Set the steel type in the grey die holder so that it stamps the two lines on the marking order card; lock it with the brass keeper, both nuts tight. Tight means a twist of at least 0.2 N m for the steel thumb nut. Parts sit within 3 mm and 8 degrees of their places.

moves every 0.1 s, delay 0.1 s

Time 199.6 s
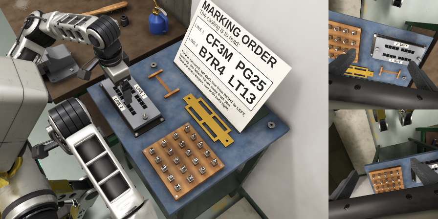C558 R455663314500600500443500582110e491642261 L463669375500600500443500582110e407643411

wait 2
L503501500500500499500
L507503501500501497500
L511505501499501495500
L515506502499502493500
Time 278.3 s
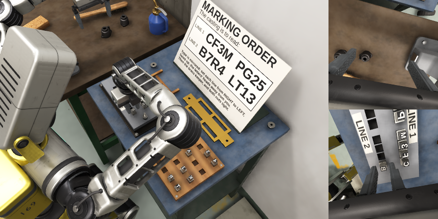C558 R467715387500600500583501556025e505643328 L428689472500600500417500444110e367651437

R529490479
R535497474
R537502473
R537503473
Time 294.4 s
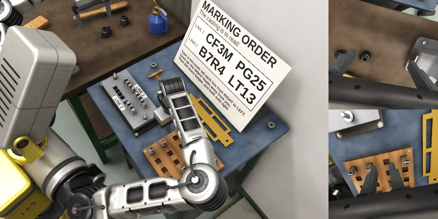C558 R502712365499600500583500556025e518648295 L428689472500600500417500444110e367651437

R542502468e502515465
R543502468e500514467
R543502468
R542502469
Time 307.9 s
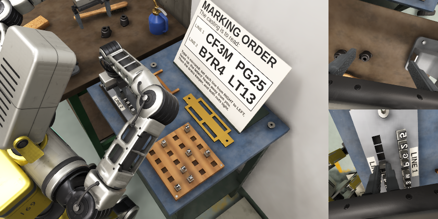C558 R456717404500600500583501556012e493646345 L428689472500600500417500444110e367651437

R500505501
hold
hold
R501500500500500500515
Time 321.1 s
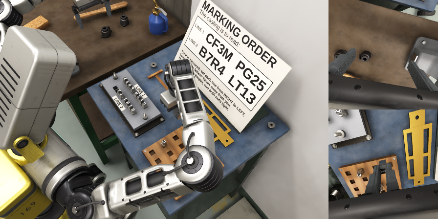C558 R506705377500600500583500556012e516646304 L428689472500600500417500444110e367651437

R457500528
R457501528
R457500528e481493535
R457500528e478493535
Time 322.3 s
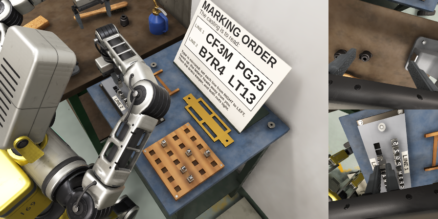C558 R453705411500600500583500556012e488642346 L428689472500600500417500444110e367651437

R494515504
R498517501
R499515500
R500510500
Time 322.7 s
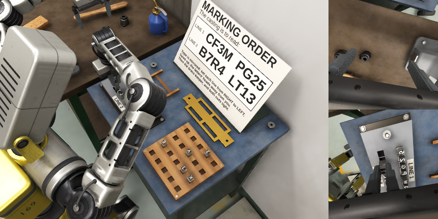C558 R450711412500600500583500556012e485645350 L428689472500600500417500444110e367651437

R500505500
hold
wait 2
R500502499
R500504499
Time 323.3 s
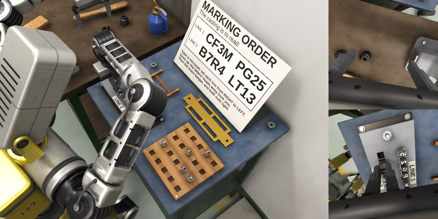C558 R450713412500600500583500556012e486646350 L428689472500600500417500444110e367651437

R500506499
R499506500
R500506500
R500506500
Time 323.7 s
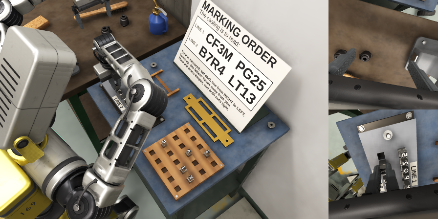C558 R450715412500600500583500556012e486647351 L428689472500600500417500444110e367651437

R500506500
R500506500
R500506500
hold
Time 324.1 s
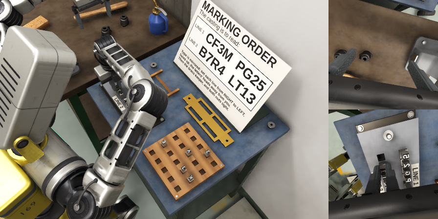C558 R450718412500600500583500556012e486648351 L428689472500600500417500444110e367651437

hold
R500500500500500500514
R500500500500500500513
hold
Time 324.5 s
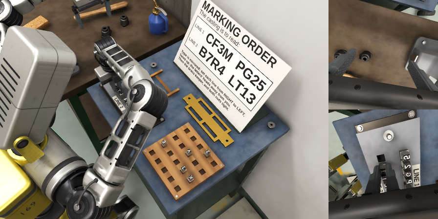C558 R450719412500600500583500556023e486648351 L428689472500600500417500444110e367651437

hold
hold
R500491500e497493498
R501480499
R510478492
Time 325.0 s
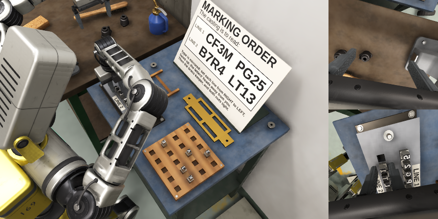C558 R450717412500600500583500556025e486647351 L428689472500600500417500444110e367651437

R522485482
R533494474
R539499469
R541501467
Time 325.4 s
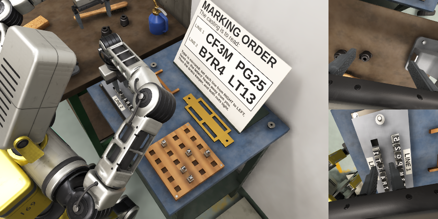C558 R458711405500600500583500556025e493643343 L428689472500600500417500444110e367651437

R541502467
R542502467e526499461
R542501466e523500460
R541501466e521502459
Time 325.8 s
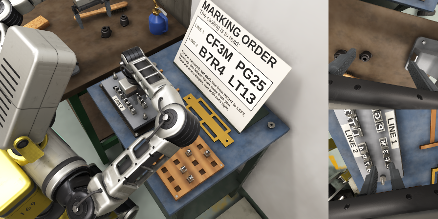C558 R476712392500600500583500556025e506643327 L428689472500600500417500444110e367651437

R540502466
R540502467
R541501467
R541501466
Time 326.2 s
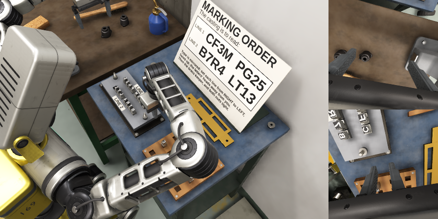C558 R494712377500600500583500556025e515645309 L428689472500600500417500444110e367651437

R541501466e507509460
R542501467
R542501468
R541501468
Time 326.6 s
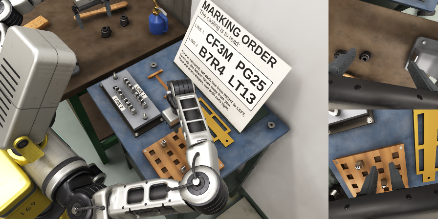C558 R511713363500600500583500556025e519650291 L428689472500600500417500444110e367651437

R540502467
R534508472
R527516479
R516514488e500506492
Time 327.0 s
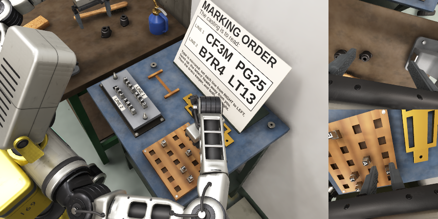C558 R528714350499600500583500556025e520656278 L428689472500600500417500444110e367651437

R506506495
hold
hold
R500506500
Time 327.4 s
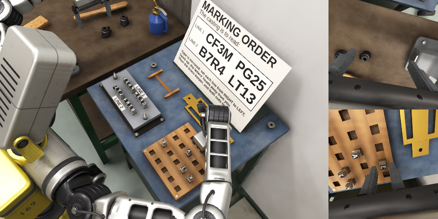C558 R532718347500600500583500556025e520658276 L428689472500600500417500444110e367651437

R500512499
R500512499e502508499
R500508500e502508499
Re502507501
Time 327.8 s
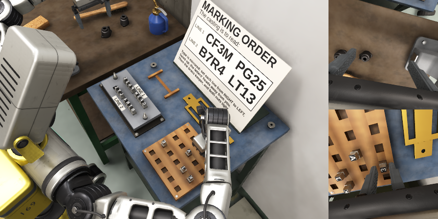C558 R532721347500600500583500556025e520660276 L428689472500600500417500444110e367651437

hold
hold
R500500500500500500475
hold
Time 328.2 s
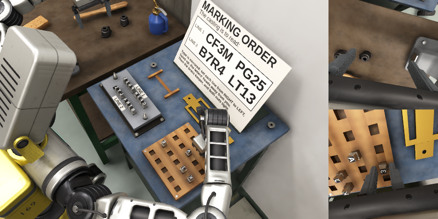C558 R532722347500600500583500556025e520662276 L428689472500600500417500444110e367651437

hold
hold
R500499500
R500490500
R500479501
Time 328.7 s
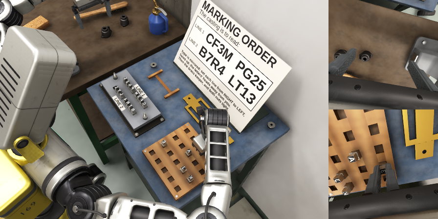C558 R532722347500600500583500556012e520662276 L428689472500600500417500444110e367651437

R497470503
R492466506
R482469515e498483514
R471476525e498479523
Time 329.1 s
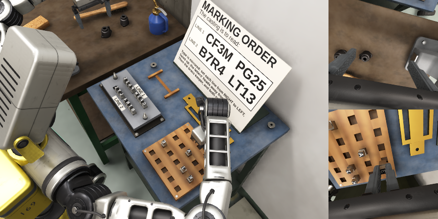C558 R531711348500600500583500556012e520658276 L428689472500600500417500444110e367651437

R464487531e498481528
R461495532e498485531
R460500532e497487533
R461500532e495487535
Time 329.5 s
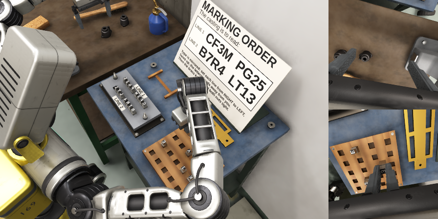C558 R516704360500600500583500556012e519650288 L428689472500600500417500444110e367651437

R461500533e493487536
R460500533
R461500532
R461500532
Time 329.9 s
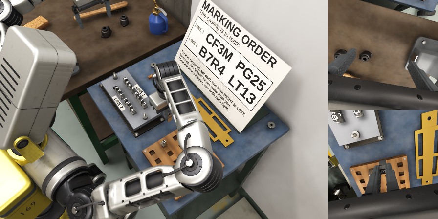C558 R499704373500600499583500556012e516645303 L428689472500600500417500444110e367651437

R462500532
R461500533
R461500533e478494539
R462499533e475494538
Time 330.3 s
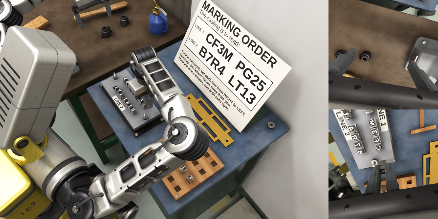C558 R481705389500600499583501556012e509643320 L428689472500600500417500444110e367651437

R462499532
R461500532
R461501532
R462501532
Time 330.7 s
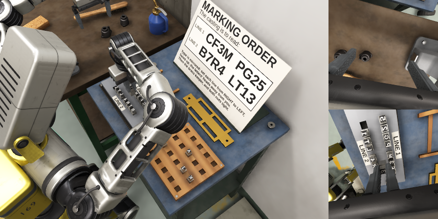C558 R466704401500600499583500556012e498641337 L428689472500600500417500444110e367651437

R465500529
R470501525
R479505518
R487510512
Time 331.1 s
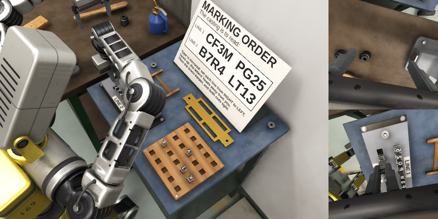C558 R450705414500600499583501556012e485644349 L428689472500600500417500444110e367651437

R495515506
R499517502
R500514500
R500509500
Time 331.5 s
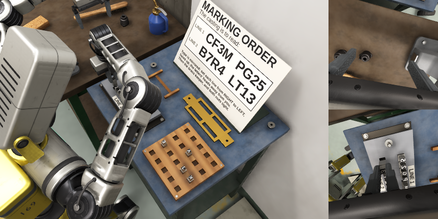C558 R448711416500600500583500556012e482648353 L428689472500600500417500444110e367651437

R500505499
hold
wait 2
R500500500
R500503500
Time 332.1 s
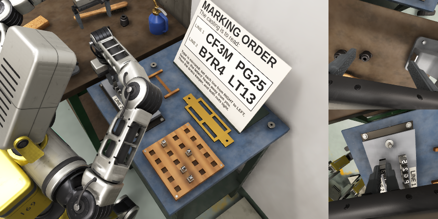C558 R448713416500600500583500556012e483649353 L428689472500600500417500444110e367651437

R500505500
R500506500
R500505500e498499501
R500506500
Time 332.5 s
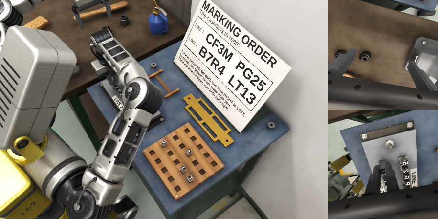C558 R448715416500600500583500556012e483649354 L428689472500600500417500444110e367651437

R500506500
R500506500
R500505501
R500505500
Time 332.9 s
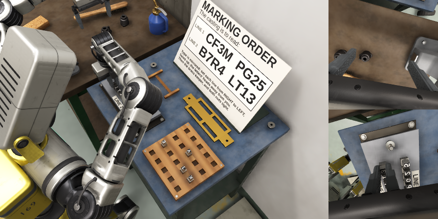C558 R448718416500600500583500556012e483650354 L428689472500600500417500444110e367651437

hold
hold
hold
R500500500500500500514
